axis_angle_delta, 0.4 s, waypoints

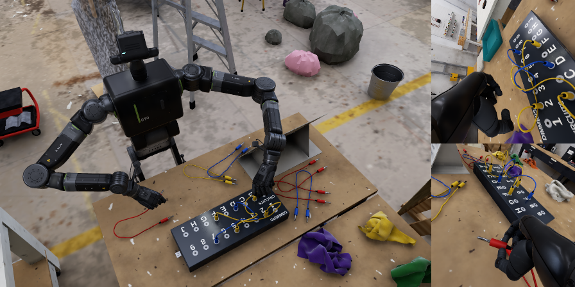R 318 -124 101, -18 22 -96, 79 62 0, 3, tips 18 33 106, 18 58 108, 7 45 63, -10 43 56, -22 41 51. L 577 268 220, 41 10 -91, -25 97 0, 17, tips 17 -24 107, 17 -69 108, 6 -43 74, -10 -41 66, -22 -39 59. Base. Camera 1092 -207 1365, -57 28 -77, 47 88 -3

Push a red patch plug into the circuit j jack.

right position: 2.8 0.5 4.3; rotation: -0.30 -0.35 0.88 26.4; gripper: 0.0; thumb: 0.2 1.3 -0.7; index: 0.3 -1.4 -0.8; middle: 0.0 0.0 0.0; ring: 0.0 -0.1 0.0; little: 0.0 0.0 0.0
left position: 0.0 0.0 0.0; gripper: 1.7; thumb: 0.0 0.0 0.0; index: 0.1 0.0 0.0; middle: 0.0 0.0 0.0; ring: 0.0 0.0 0.0; little: 0.0 0.0 0.0
base: 0.0 0.0 0.0
